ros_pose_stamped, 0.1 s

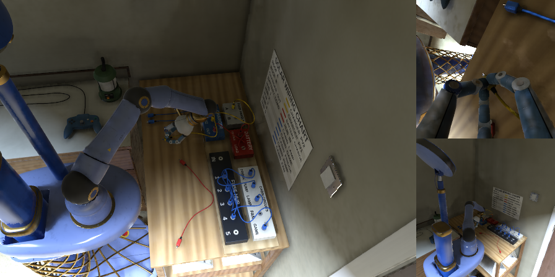R 355 329 841, -69 2 -72, 72 -2 -69, 2, tips 0 -2 141, 12 3 144, -12 4 144. Base. Camera 350 -536 2098, 12 55 -83, 99 -15 4
pose: {position: {x: 0.3552, y: 0.3293, z: 0.8413}, orientation: {x: -0.665, y: -0.648, z: 0.260, w: 0.267}}
gripper: {position: 0.0022}
thumb: {thumb_x: 0.0000, thumb_y: -0.0024, thumb_z: 0.1411}
index: {index_x: 0.0117, index_y: 0.0034, index_z: 0.1440}
middle: {middle_x: -0.0122, middle_y: 0.0037, middle_z: 0.1438}
base: {forward: 0.0000, left: 0.0000, turn_left: 0.000}

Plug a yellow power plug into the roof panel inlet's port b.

pose: {position: {x: 0.3567, y: 0.3295, z: 0.8430}, orientation: {x: -0.665, y: -0.647, z: 0.260, w: 0.267}}
gripper: {position: 0.0024}
thumb: {thumb_x: 0.0000, thumb_y: 0.0030, thumb_z: 0.1379}
index: {index_x: -0.0133, index_y: -0.0026, index_z: 0.1280}
middle: {middle_x: 0.0118, middle_y: -0.0023, middle_z: 0.1288}
base: {forward: 0.0001, left: 0.0000, turn_left: 0.000}
